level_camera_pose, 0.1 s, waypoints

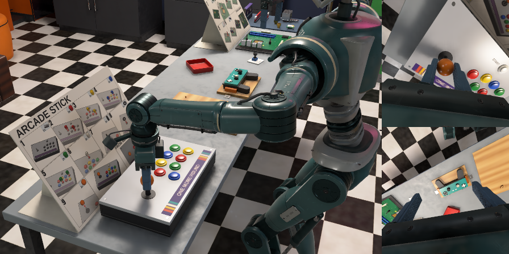R 309 482 1547, 0 100 0, -59 0 -81, 110. L -104 674 828, 0 100 0, -8 0 100, 33. Base. Camera 1629, 1 53 85, 100 -1 0
R577621637500600500441500419110 L474668457500600500492500600033 B500500500

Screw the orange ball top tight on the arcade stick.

L474668457500600500559500580001
